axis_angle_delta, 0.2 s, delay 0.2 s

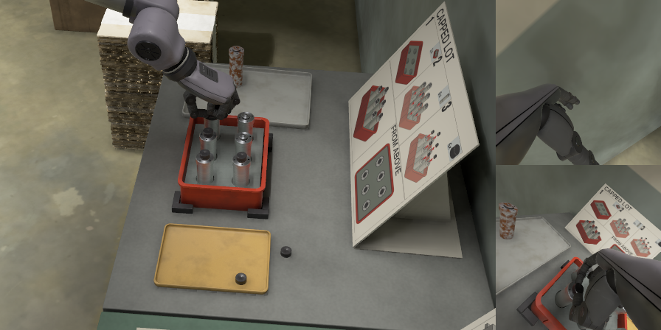R 228 -245 913, 0 0 -100, 98 19 0, 6, tips 15 30 107, 22 58 109, 5 45 63, -12 43 56, -28 40 51. L 592 425 1036, 0 0 -100, -100 0 0, 96, tips 15 12 123, 26 -105 124, 5 -106 125, -16 -106 122, -40 -102 103. Base. Camera 345 -1256 1751, -3 73 -69, 100 8 4

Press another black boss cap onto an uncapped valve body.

right position: -0.1 0.0 0.4; rotation: -0.10 0.99 0.10 0.1; gripper: 0.0; thumb: 0.1 0.6 -0.2; index: 0.0 -0.5 -0.2; middle: 0.0 0.0 0.0; ring: 0.0 0.0 0.0; little: 0.0 0.0 0.0
left position: 0.0 0.0 0.0
base: 0.0 0.0 0.0
